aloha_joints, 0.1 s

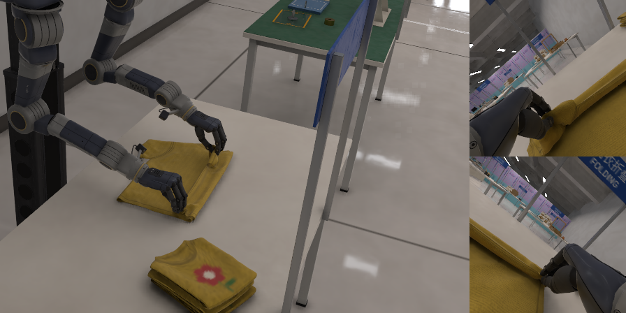R joints 23 -11 -19 91 37 -16 -44, 509 -163 36, 52 6 -85, 84 12 52, 0, tips 13 39 125, 21 50 125, 4 49 126, -12 47 122, -28 49 109. L joints 7 -14 -18 102 -23 -30 22, 471 137 56, 39 0 -92, -92 -1 -39, 0, tips 16 -45 121, 20 -59 126, 4 -56 124, -12 -52 122, -28 -54 109. Torso joints 655. Base. Camera 1128 -1479 1051, -29 81 -50, 91 40 11
[0.125, -0.244, -0.317, 1.782, -0.402, -0.529, 0.388, 0.00, 0.016, -0.045, 0.121, 0.020, -0.059, 0.126, 0.004, -0.056, 0.124, -0.012, -0.052, 0.122, -0.028, -0.054, 0.109, 0.399, -0.189, -0.337, 1.581, 0.646, -0.275, -0.770, 0.00, 0.013, 0.039, 0.125, 0.021, 0.050, 0.125, 0.004, 0.049, 0.126, -0.012, 0.047, 0.122, -0.028, 0.049, 0.109, 0.655, 0.000, 0.000, 0.000]

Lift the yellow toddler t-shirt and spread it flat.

[0.151, -0.297, -0.328, 1.763, -0.477, -0.425, 0.446, 0.00, 0.019, -0.065, 0.111, 0.020, -0.041, 0.118, 0.005, -0.051, 0.121, -0.012, -0.053, 0.122, -0.028, -0.054, 0.109, 0.399, -0.189, -0.337, 1.580, 0.646, -0.274, -0.769, 0.00, 0.019, 0.073, 0.108, 0.019, 0.030, 0.116, 0.005, 0.038, 0.120, -0.012, 0.046, 0.122, -0.028, 0.050, 0.109, 0.655, 0.000, 0.000, 0.000]
